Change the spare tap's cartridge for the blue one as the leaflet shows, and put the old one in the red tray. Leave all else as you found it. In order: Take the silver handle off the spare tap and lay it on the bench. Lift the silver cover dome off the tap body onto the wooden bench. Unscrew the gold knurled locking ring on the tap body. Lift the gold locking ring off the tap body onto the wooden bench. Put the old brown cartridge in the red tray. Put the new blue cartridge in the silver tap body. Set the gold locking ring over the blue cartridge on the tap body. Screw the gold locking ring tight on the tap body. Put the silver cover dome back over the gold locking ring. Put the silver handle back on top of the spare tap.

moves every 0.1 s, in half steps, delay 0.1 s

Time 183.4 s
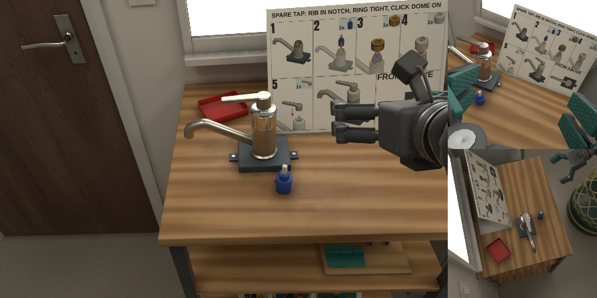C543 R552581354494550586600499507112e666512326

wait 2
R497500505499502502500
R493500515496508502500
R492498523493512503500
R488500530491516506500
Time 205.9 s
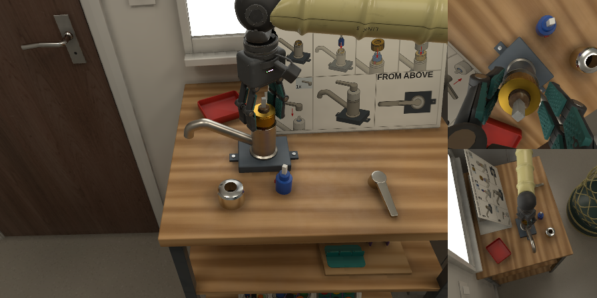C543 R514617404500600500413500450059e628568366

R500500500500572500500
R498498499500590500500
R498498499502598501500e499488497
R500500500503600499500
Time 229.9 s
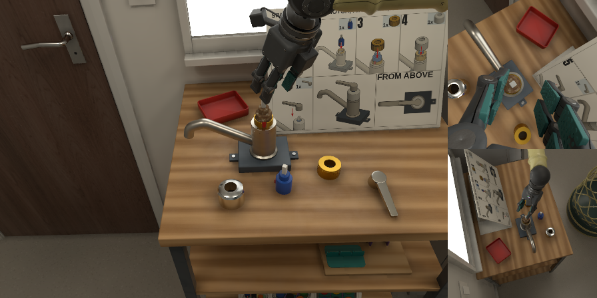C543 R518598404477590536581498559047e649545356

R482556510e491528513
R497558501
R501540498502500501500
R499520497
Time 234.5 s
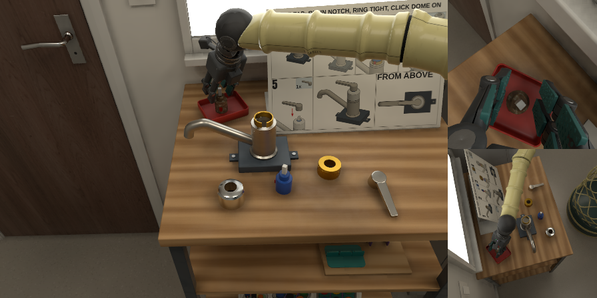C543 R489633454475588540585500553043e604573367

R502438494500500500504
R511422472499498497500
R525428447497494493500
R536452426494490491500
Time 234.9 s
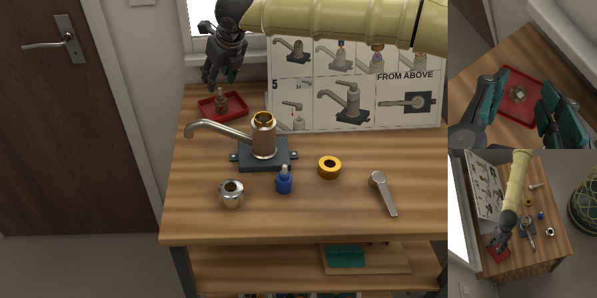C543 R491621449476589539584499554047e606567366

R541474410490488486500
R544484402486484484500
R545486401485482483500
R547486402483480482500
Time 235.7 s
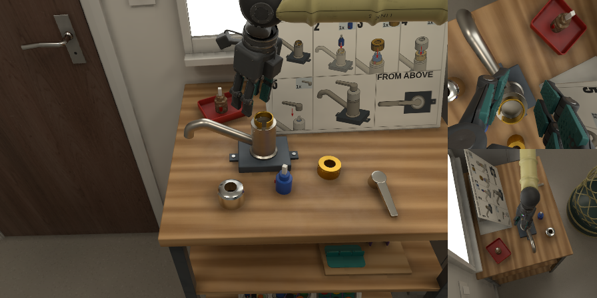C543 R510611408489598518567494574047e630553362

R544488402481480485500
R544502402481480488500
R542522408483482489500
R531552430487488491500e523524505
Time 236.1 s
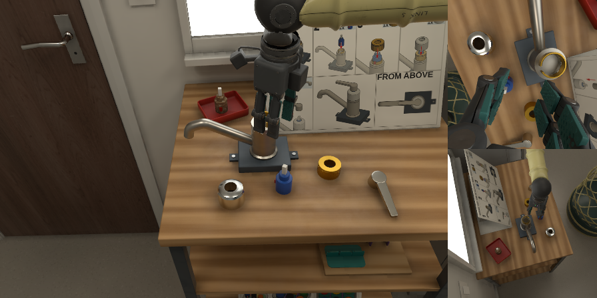C543 R520610387496600506555497584047e639550360

R518572457490494494500e512534510
R509566479e502532511
R503542492e500520507
R500520496
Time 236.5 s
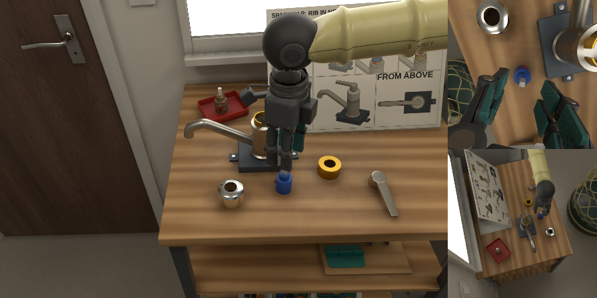C543 R524623379500600500551500586047e642556361

hold
hold
hold
R500520500
R500540500
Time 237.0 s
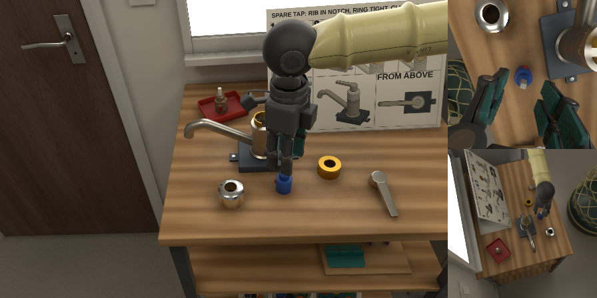C543 R524625378500600500551500586047e642557362

R499546502
R499540502
R500532500
R500522500
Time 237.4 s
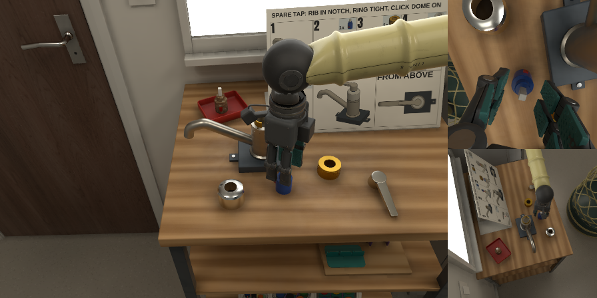C543 R524634379500600500551500586047e641560363

R500510500
hold
R499500497500498500460
R498500499500498500460
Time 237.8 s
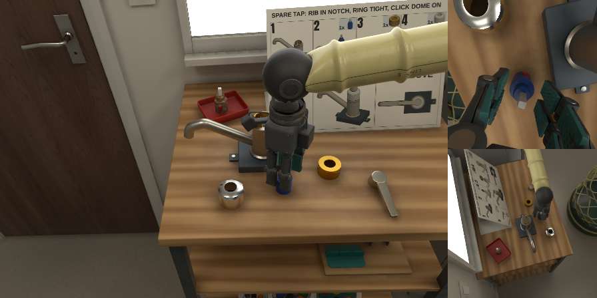C543 R524637379500600500551500586047e641562363

R500500500500500500460
R500500500500500500468
hold
hold
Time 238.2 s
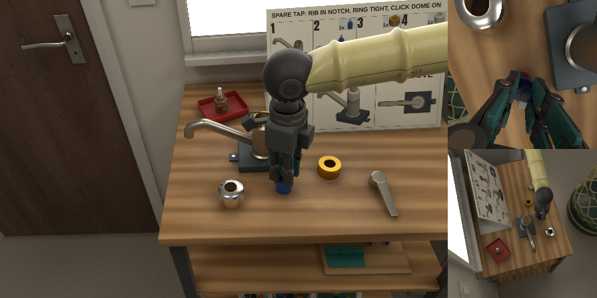C543 R524637379500600500550500586019e641562363

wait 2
R499472502500498500500
R496444507500488500500
R493428515500462500500
R491426525500434500500e491492499
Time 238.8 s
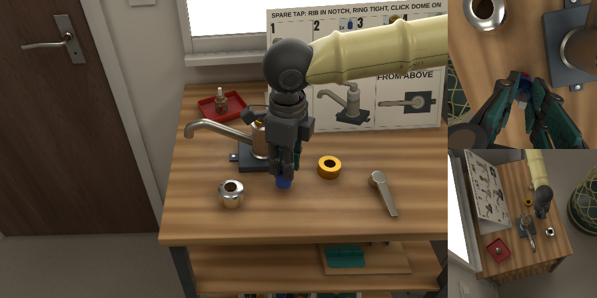C543 R524631380500600500547500588019e641559363

R488434530500420500500e486502503
R487444532500416500500
R487446532500414500500
R488446530500414500500
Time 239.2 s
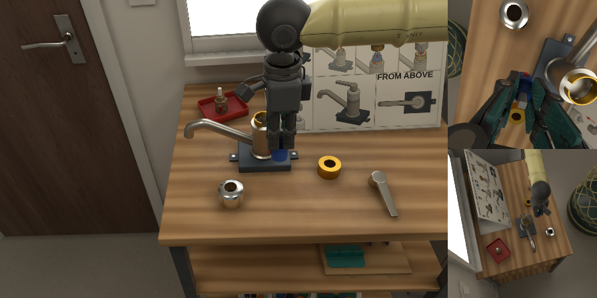C543 R521616386500600500491500600019e639558363

R487448532500414500500
R487448532500414500500
R487446532500412500500
R488448533500414500500e472502503
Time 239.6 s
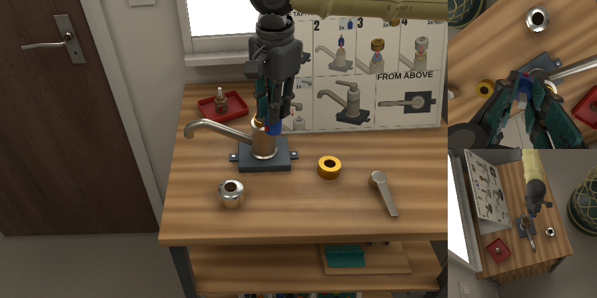C543 R519604393500600500432500573019e634558363

R487458539500418500500e468506506
R483474541500424500500e465508506
R487508532500442500500
R492538516501464498500
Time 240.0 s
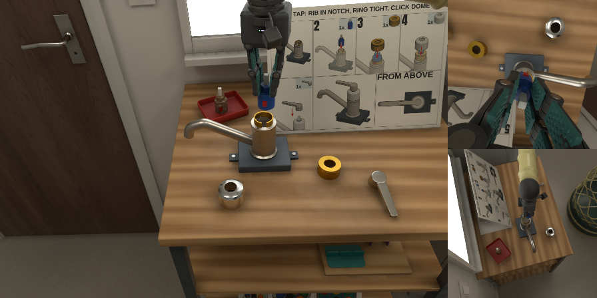C543 R516595402500600499402500519019e628558364

R497542508503482499500
R499532502
R501516498
hold
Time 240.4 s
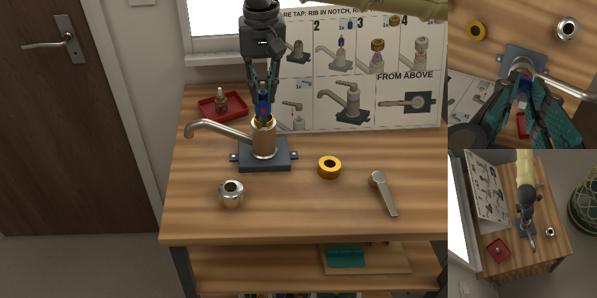C543 R515603404500600500400500501019e627563365

R498498499
hold
hold
hold
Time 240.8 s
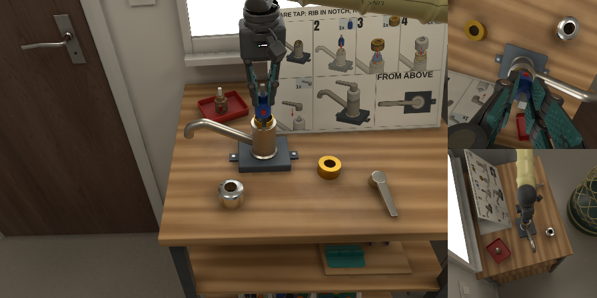C543 R515604404500600500400500502019e627563365

R500502500
R502504501500502500500
R503508499500504500500
R503510499
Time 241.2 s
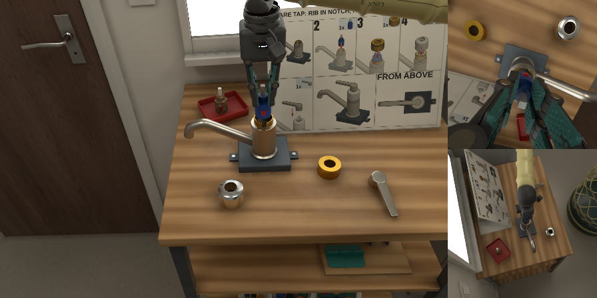C543 R515604404500600500400500503019e627563365

R500510500
R500510500
R500510500
R500510500
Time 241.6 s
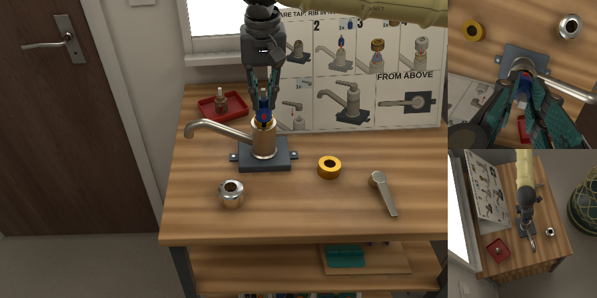C543 R515607404500600500400500503019e628564365

R498510499
R498510499
R500510500
R500510500
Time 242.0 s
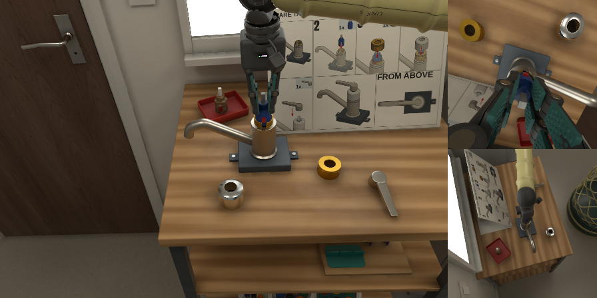C543 R515609404500600500400500503019e628565366

R500508500
R500508500
R501510498
R501510498
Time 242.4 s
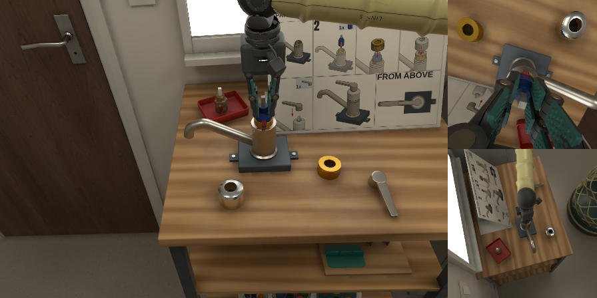C543 R515611404500600500400500503019e628566366

R500506500
hold
R500506500498500499500
hold
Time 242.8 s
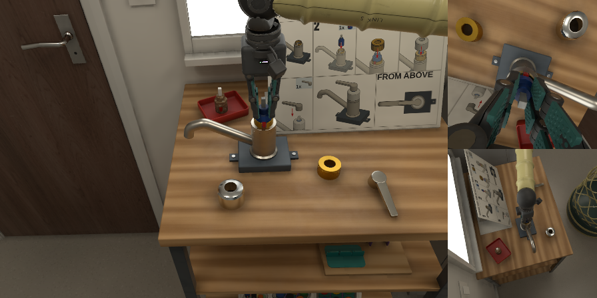C543 R515612404500600501400500503019e628567366

hold
R500504500
R500500500498500499525
hold
hold
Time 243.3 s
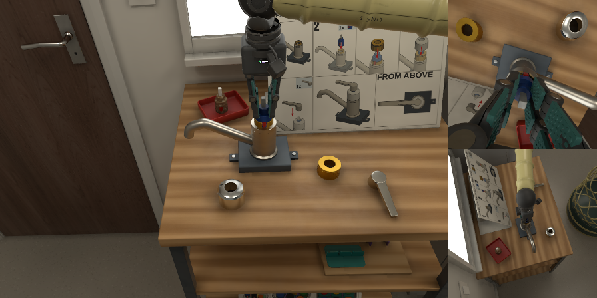C543 R515612404500600500400500503022e628567366

hold
hold
hold
R498470499
R500438500500500500528
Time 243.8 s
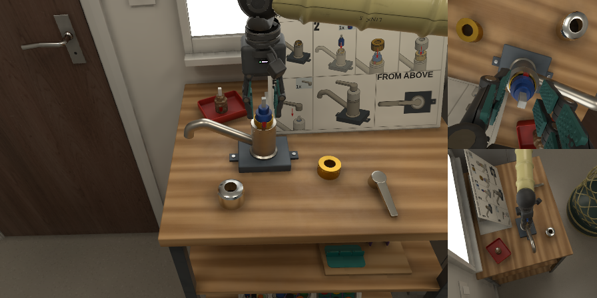C543 R515612404500600500400500503044e628567366

R505414496502498501500
R515414491500494500500
R542458482500490500500e539490494
R568516472500488500500
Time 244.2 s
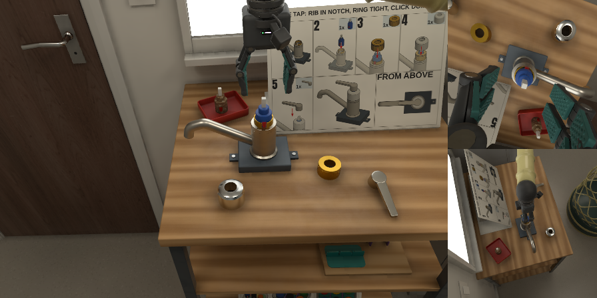C543 R517595403500600500400500501072e628559364

R575556472498486499500
R568570472498484499500
R563578472498484499500
R566578471498484499500
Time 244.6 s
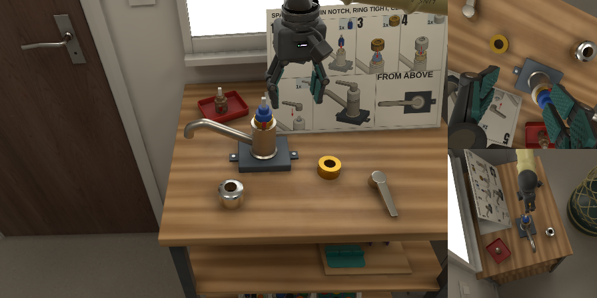C543 R532604398500600500400500491072e645564363

R568578472498484499500
R560580474499484502500e569550489
R547580478499488502500
R533580486498494499500
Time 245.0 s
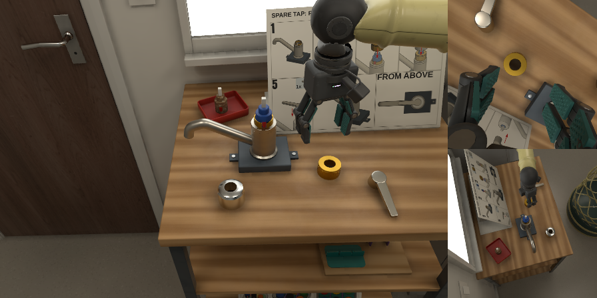C543 R546622392500600501402500478072e662574361

R517560492
R505538496
R499516497
hold
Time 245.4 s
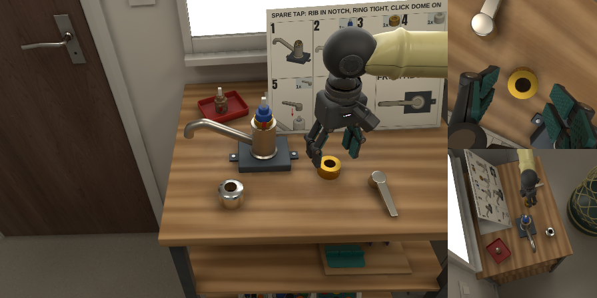C543 R551635390500600500403500476072e667580361

hold
hold
R500516500
R499532502
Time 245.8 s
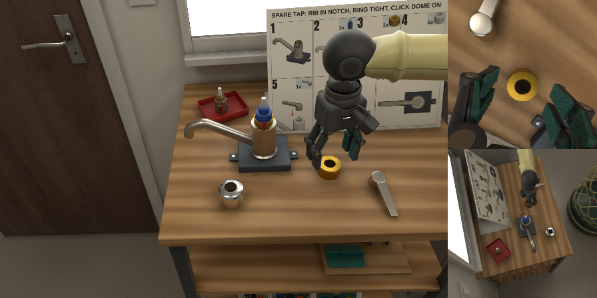C543 R551636390500600500403500476072e667580361

R499538502
R497532501
R498524499e501520503
R498516499e502514501
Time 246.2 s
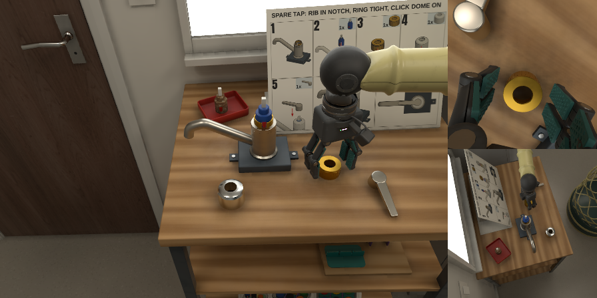C543 R551644390500600500403500476072e667583361

R500510500
hold
hold
R498498499500500500460
